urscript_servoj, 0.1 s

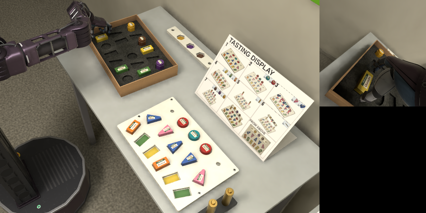R joints 83 -2 -104 73 49 -74 93, 558 122 62, 0 0 -100, 100 -9 0, 70, tips 13 -2 104, 20 81 105, 5 81 105, -9 34 55, -18 33 49. Torso joints 705. Base. Camera 82 -1121 1119, 34 52 -78, 83 -55 0
servoj([1.4547, -0.0413, -1.8084, 1.2824, 0.8507, -1.2835, 1.6176])
rq_move(33)
set_thumb([0.013, -0.002, 0.104])
set_index([0.020, 0.081, 0.105])
set_middle([0.005, 0.081, 0.105])
set_ring([-0.009, 0.034, 0.055])
set_little([-0.018, 0.033, 0.049])
set_torso([0.705])
set_base([0.000, 0.000, 0.0000])

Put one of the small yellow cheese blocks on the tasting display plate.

servoj([1.3853, -0.0405, -1.7779, 1.2568, 0.7793, -1.2837, 1.6020])
rq_move(45)
set_thumb([0.013, 0.002, 0.105])
set_index([0.020, 0.078, 0.105])
set_middle([0.005, 0.078, 0.105])
set_ring([-0.009, 0.033, 0.056])
set_base([0.000, 0.000, -0.0001])
